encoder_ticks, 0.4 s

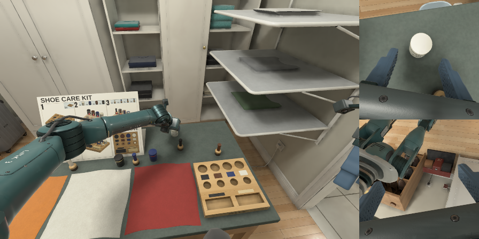R joints 82 63 -66 105 -58 115 -160, 341 -276 1163, -45 23 -86, 42 -79 -44, 110. L joints 68 26 -85 62 -130 48 -136, 683 179 923, 59 -5 -81, -9 -100 0, 62. Torso joints 497. Base. Head 12 38. Camera 114 18 1437, 77 16 -62, 21 -98 0
2976,2769,1293,3243,1389,3359,232,110,2822,2347,1082,2754,569,2590,499,62,497,0,0,2048,2184,2480

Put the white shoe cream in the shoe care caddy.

2975,2769,1293,3242,1389,3359,231,110,2819,2327,1082,2714,578,2574,481,65,496,0,0,2048,2184,2480
